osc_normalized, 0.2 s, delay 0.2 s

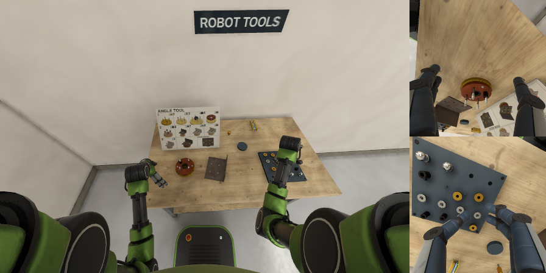R 497 -443 116, 0 1 -100, -49 87 1, 25, tips 0 -21 146, 12 20 147, -12 21 146. L 427 261 98, 13 -22 -97, 86 50 0, 126, tips 0 75 145, 12 -74 147, -12 -74 147. Base. Head 0 52. Camera 108 0 846, 62 0 -78, 0 -100 0

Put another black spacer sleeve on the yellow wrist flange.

[-0.015, -0.228, -0.097, 0.000, 0.008, -0.007, 0.61, 0.000, 0.000, 0.000, 0.000, 0.000, 0.000, 0.000, 0.000, 0.000, 0.000, 0.000, 0.000, 0.000, 0.000, 0.000, -1.00, 0.000, 0.000, 0.000, 0.000, 0.000, 0.000, 0.000, 0.000, 0.000, 0.000, 0.000, 0.000, 0.000, 0.000]
